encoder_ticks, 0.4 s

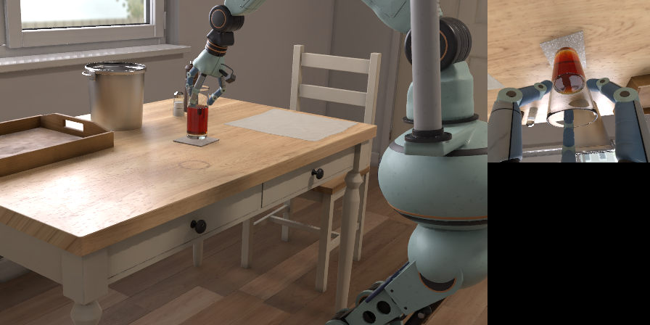R joints -1 40 83 0 26 -51, 651 8 130, 37 1 -93, 58 78 24, 58, tips 0 -36 146, 34 19 146, -31 18 146. Torso joints 255. Camera -516 1407 478, 56 -78 -28, -81 -59 4
2040,2502,2996,2049,2347,1471,58,0,-36,146,34,19,146,-31,18,146,255

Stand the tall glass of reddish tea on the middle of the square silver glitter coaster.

2042,2512,2992,2051,2340,1468,43,1,-14,138,4,3,133,-4,4,135,255
